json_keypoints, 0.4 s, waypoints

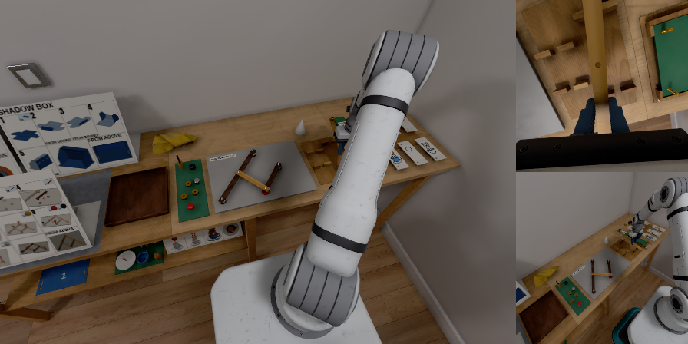R 522 -354 107, 0 0 -100, -19 -98 0, 19. Base. Head -14 53. Camera -4 132 803, 58 -14 -80, -24 -97 0
{"arm": {"points": [521.7, -354.1, 227.1, 525.7, -335.1, 107.1, 518.1, -373.3, 107.1]}, "base": [0.0, 0.0, 0.000], "head": [-0.243, 0.925]}

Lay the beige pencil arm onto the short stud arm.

{"arm": {"points": [540.3, -298.7, 238.4, 545.9, -290.9, 118.4, 534.0, -307.0, 118.5]}, "base": [-0.1, 0.0, 0.000]}
